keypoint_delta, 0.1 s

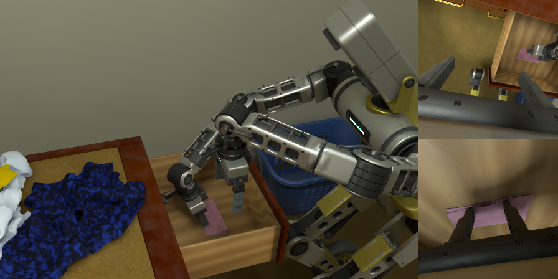R 8 1234 1159, 31 94 13, -37 0 93, 50. L 66 862 890, 0 100 0, -31 0 95, 110. Camera 1802, 2 62 78, 100 -3 0

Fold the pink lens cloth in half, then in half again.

R499498499500500501501500501 L500500500
